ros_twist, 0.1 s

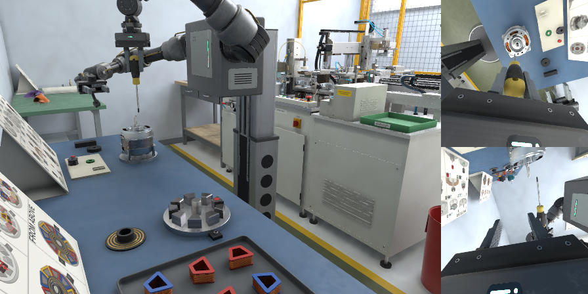R 505 -152 240, -17 98 -6, -98 -17 0, 55. L 384 -7 326, 0 0 -100, 89 -47 0, 32. Base. Camera 595 1175 390, -40 -87 -30, -91 42 -1

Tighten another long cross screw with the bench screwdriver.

right_twist: {linear: {x: 0.000, y: 0.000, z: 0.000}, angular: {x: 0.00, y: 0.00, z: 0.00}}
right_gripper: {position: 0.055}
left_twist: {linear: {x: -0.025, y: -0.039, z: -0.059}, angular: {x: -0.01, y: 0.01, z: 2.09}}
left_gripper: {position: 0.000}
cmd_vel: {linear: {x: 0.000, y: 0.000}, angular: {z: 0.00}}
